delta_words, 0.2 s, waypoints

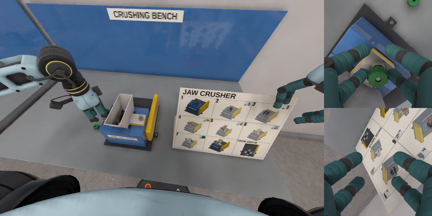R 355 234 174, 1 100 0, -42 0 91, 36, tips 19 -26 131, 19 26 131, -19 26 131, -19 -26 131. L -253 365 248, 0 100 1, -55 -1 84, 16, tips 19 16 130, 19 -17 130, -19 -20 131, -19 20 131. Camera 548, 0 80 61, 100 0 0

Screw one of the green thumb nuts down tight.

R right 0 open 1t500500501i500500500m500500500r500501500 L up 1 cw 1 close 16t500486493i500522489m500527487r500473487
